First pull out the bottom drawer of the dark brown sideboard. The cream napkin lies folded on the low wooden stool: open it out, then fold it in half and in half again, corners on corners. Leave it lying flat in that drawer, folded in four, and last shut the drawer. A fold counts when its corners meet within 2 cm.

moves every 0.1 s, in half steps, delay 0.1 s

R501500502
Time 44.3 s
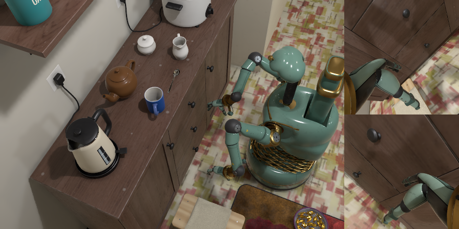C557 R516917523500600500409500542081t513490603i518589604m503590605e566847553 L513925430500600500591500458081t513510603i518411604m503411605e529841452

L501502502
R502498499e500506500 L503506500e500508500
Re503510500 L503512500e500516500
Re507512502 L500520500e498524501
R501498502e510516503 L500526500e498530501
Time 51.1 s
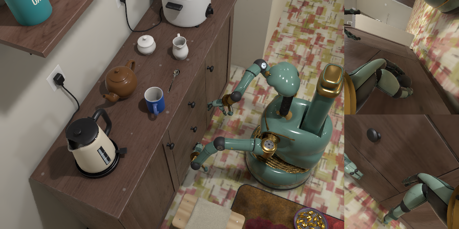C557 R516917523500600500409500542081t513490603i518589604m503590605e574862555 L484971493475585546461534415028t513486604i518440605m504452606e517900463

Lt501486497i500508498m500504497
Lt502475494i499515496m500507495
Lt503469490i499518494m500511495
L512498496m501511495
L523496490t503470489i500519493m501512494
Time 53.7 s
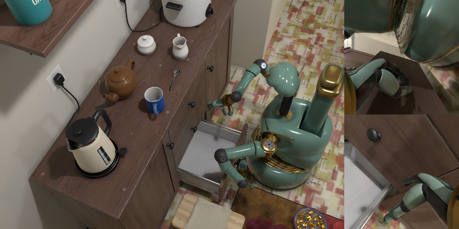C557 R516917523500600500409500542081t513490603i518589604m503590605e574862555 L544972465474585546460534415020t512481604i517444605m502453605e517899445

hold
hold
hold
L500500500500500500500
hold
hold
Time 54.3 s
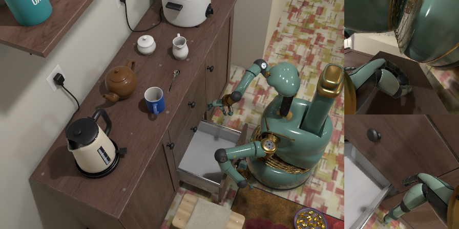C557 R516917523500600500409500542081t513490603i518589604m503590605e574862555 L544972466474585546460534415019t513480604i517445605m502453605e517899446

hold
Lt503473491i500517494m502511495
Lt501487497i500508498m501505498
Lt500501500i500499500m499500500
Lt500502500i500498500m499498500
Lt500502500i499497500m499497500
Lt500503500i499497500m500496500
Lt500507500i500491500m500488499
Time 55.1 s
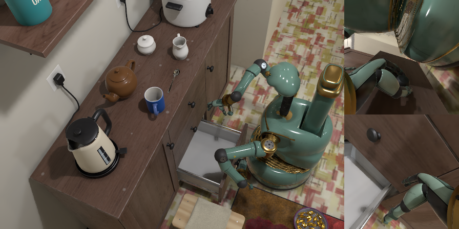C557 R516917523500600500409500542081t513490603i518589604m503590605e574862555 L544972466474585546460534415024t513483604i517442605m502451605e517899446

Lt500513500i501485500m501483500
Lt500509500i501489500
Lt500504500i501495500m501488500
Lm501493500
hold
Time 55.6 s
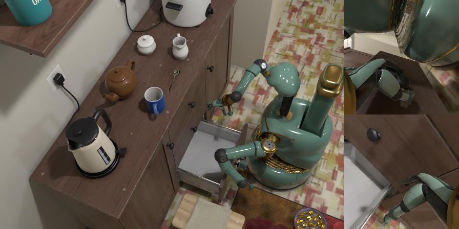C557 R516917523500600500409500542081t513490603i518589604m503590605e574862555 L544972466474585546460534415051t513494604i518429605m503431605e517899446

hold
L503496498
L507490492
L507488492
hold
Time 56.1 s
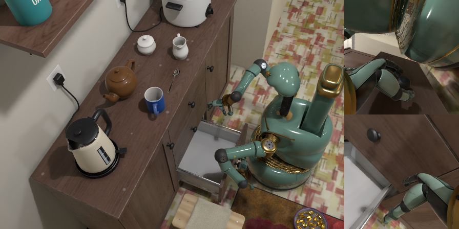C557 R516917523500600500409500542081t513490603i518589604m503590605e574862555 L545971465474585546460534415052t513493604i518429605m503429605e517899445

hold
L499496496
L499478476
L497462451498496497500
L487466429492476486500
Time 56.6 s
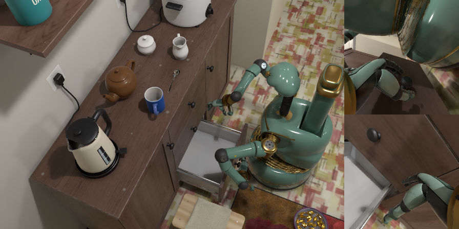C557 R516917523500600500409500542081t513490603i518589604m503590605e574862555 L544967461474585546460534415052t513493604i518429605m503429605e518897444

L475480410486456476500
L468490401484448470500e513492459
L466494399481446469500e515486460
L466496399480444468500e514488466
L464498399481442469500e515488468
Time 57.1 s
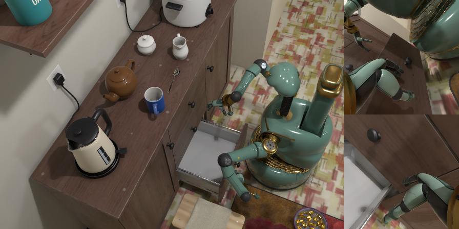C557 R516917523500600500409500542081t513490603i518589604m503590605e574862555 L537963435483596524506525403052t513493604i518429605m503429605e520893436

L463498404483438472500e515490470
L463500412486434476500e513496474
L467500426489424483500
L472500438494416492500
L473502443496412495500
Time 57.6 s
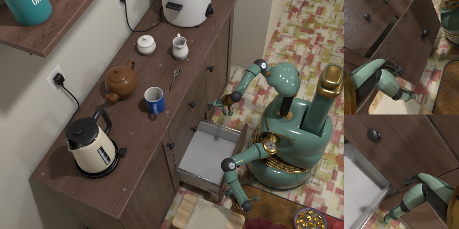C557 R516917523500600500409500542081t513490603i518589604m503590605e574862555 L528963412497600507566507425052t513493604i518429605m503429605e524891428

L471502444496410495500
L469502445496410495500
L469502445495410497500
L469502445495410497500
L469504445498410497500
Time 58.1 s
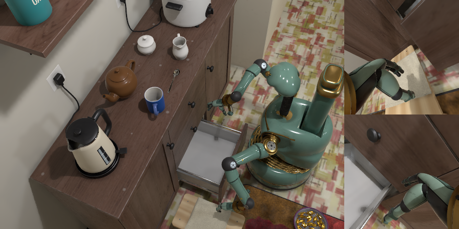C557 R516917523500600500409500542081t513490603i518589604m503590605e574862555 L520964396499600501600501498052t513493604i518429605m503429605e525888428

L470506450499410498500
L471508454499410498500
L474510457497410500500
L472510458498412501500
L472512458498412501500
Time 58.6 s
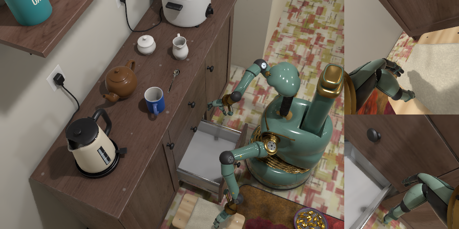C557 R516917523500600500409500542081t513490603i518589604m503590605e574862555 L512967383501600500569499572052t513493604i518429605m503429605e522885435

L472512458498410501500
L473516460498410501500
L475518461498414501500
L480520468500426500500
L487520474500440500500
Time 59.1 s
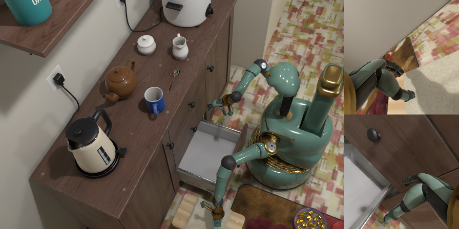C557 R516917523500600500409500542081t513490603i518589604m503590605e574862555 L505971372500600500496500600052t513493604i518429605m503429605e524887430

L494516482498456501500
L496512488498470501500
L498506494498484501500
hold
hold
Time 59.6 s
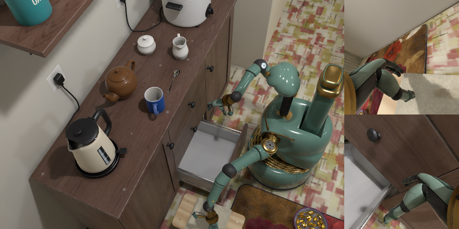C557 R516917523500600500409500542081t513490603i518589604m503590605e574862555 L503975368500600500465500594052t513493604i518429605m503429605e525898425

hold
hold
hold
L502496503
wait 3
L500510500t500494500i500505500m500505500
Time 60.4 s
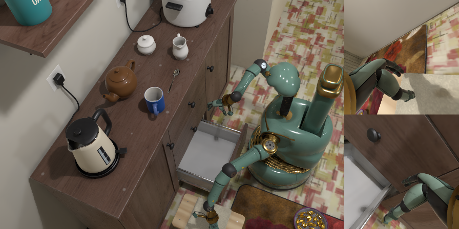C557 R516917523500600500409500542081t513490603i518589604m503590605e574862555 L503975369500600500466500594052t513493604i518429605m503429605e525898425

L500522500499500498500
L501520502t500498500i500501500m500501500
L501514502497500500500t500491499i500505499m500502499
L501508502t500498500i500502500m500502500
L501506502t500493500i500505500m500504500
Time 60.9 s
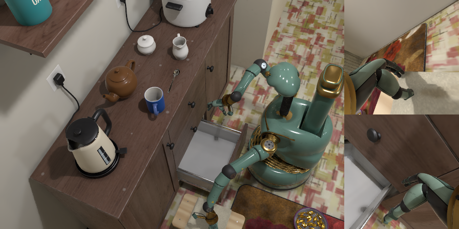C557 R516917523500600500409500542081t513490603i518589604m503590605e574862555 L503979368501600498466502594043t513488604i518433605m503432605e525902425

Lt500502500i500499500m500501500
Lt500502500i500499500
hold
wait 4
L501500502
hold
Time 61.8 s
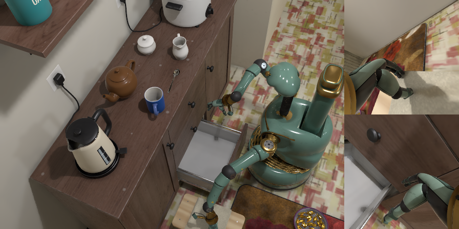C557 R516917523500600500409500542081t513490603i518589604m503590605e574862555 L503980368501600498466502594039t513486604i518435605m503435605e525903425

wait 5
L501500502
hold
hold
hold
hold
L503500500
hold
hold
hold
L501500502
hold
Lm500499501
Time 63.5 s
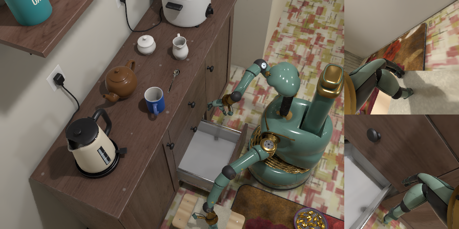C557 R516917523500600500409500542081t513490603i518589604m503590605e574862555 L503981368501600498466502594039t513486604i518435605m503435605e525904425

Li500499501
hold
hold
hold
Li500499500
hold
hold
L501502502m500499500
Li500499499
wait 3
L503500500
hold
hold
Lt500496500i500503500m500503500
Lt500490500i500511500m500511500
Lt500489499i500506500m500503500
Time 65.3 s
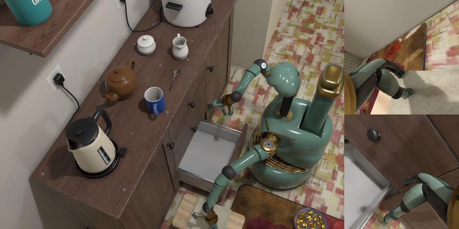C557 R516917523500600500409500542081t513490603i518589604m503590605e574862555 L503981368501600498466503594039t513486604i518435605m504435605e525905425

L501500502t502478494i499513497m500507498
Lt503471489i499518494m500510497
hold
Lt501487494i500511497m500508498
Lt501491496
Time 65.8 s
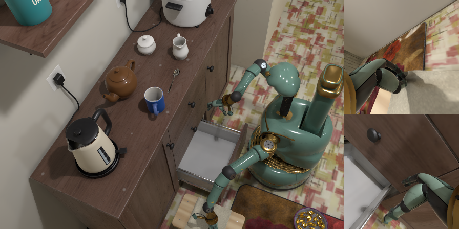C557 R516917523500600500409500542081t513490603i518589604m503590605e574862555 L503981368501600498466502594000t514461599i517451602m504449603e525905425

Lt500495498i500508498m500502500
Lt500498500i500505499m500500501
Lt499502502i500503500m500499502
Lt499504503i500501501
Lt499505502
Lt500504502m500500501
Li500499500
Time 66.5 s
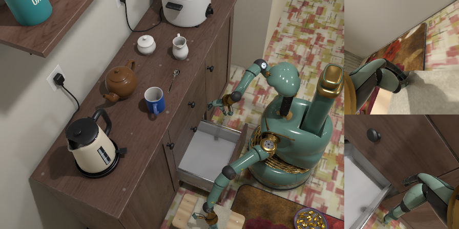C557 R516917523500600500409500542081t513490603i518589604m503590605e574862555 L503981368501600498466502594002t513465602i517452604m503451604e525904425

L501498502t499510502i500492501m500495501
Li501491501m500494501
Li501491501m500494501
Lm500496501
hold
Lm500498500
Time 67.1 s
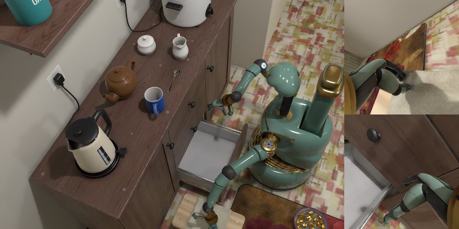C557 R516917523500600500409500542081t513490603i518589604m503590605e574862555 L503981369501600498466502594019t512475604i518443605m503445605e525904425

Lt500498500i500500501m500501500
Lt500495500i500504500m500505500
Li500505500
Lt500496500i500506500m500505500
Lt500496500i500506500m500505500
Li500506500m500505500
Lt500496500i500507500m500505500
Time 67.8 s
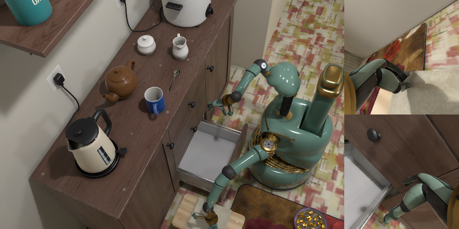C557 R516917523500600500409500542081t513490603i518589604m503590605e574862555 L503981368501600498466502594008t512470604i518449606m503450605e525904425

Lt500496500i500506500m500505500
L501498502t500496500i500507499m500505500
L501492504t500496500i500507498m500506500
L501482507501502502500t500495500i499507498m500506500
L497470510501504502500t500493499m500505499
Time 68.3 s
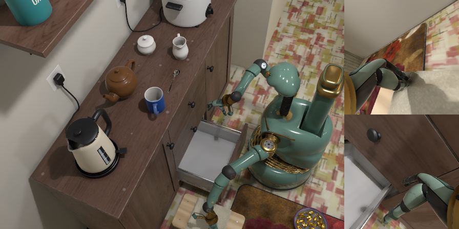C557 R516917523500600500409500542081t513490603i518589604m503590605e574862555 L503980369501600498466502594000t512467605i519457606m503457606e525904425

L497462512501506502500t501493498i499503499m500503498
L496460514t502481493i498511495m501507496
L497462512502504499500t504470486i497518491m501511494
L500470510502504499500t505466482i498521489m501512493
L501480507
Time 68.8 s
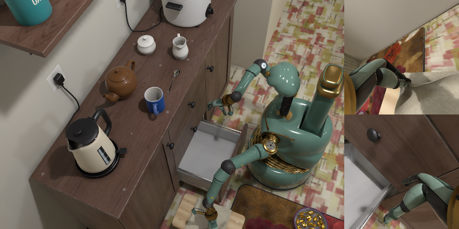C557 R516917523500600500409500542081t513490603i518589604m503590605e574862555 L501971372500600499470501595000t510465605i517460605m504461606e524893428

L500490503
hold
hold
hold
L499482511498508501500
L495464522497516500500
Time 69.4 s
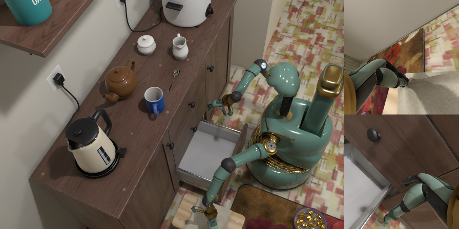C557 R516917523500600500409500542081t513490603i518589604m503590605e574862555 L501968372501600500470500595000t511463605i518461605m504464604e524891428

L490446533494524499500
L488436540492528499500e505440545
L489430544492530499500e510438548
L489430544493530498500
L489432547492530499500
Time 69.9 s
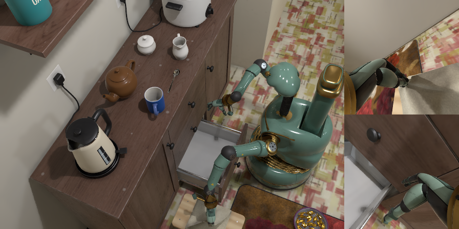C557 R516917523500600500409500542081t513490603i518589604m503590605e574862555 L498954381500600494492506600000t511463605i518461605m504464604e525876439

L490436551491528502500
L491438556491528502500
L492440557490528500500
L491442560490528500500
L491444560491528502500
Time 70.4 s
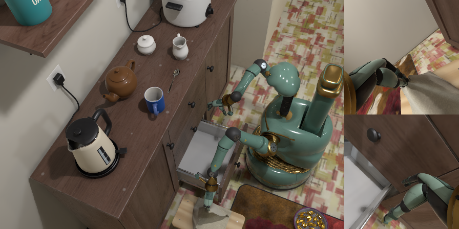C557 R516917523500600500409500542081t513490603i518589604m503590605e574862555 L496936395496599486519515597000t511463605i518461604m504464604e531863457

L491444560492528503500
L490446559491528502500
L491454550491524502500
L495464539494518502500
L497474528497512502500
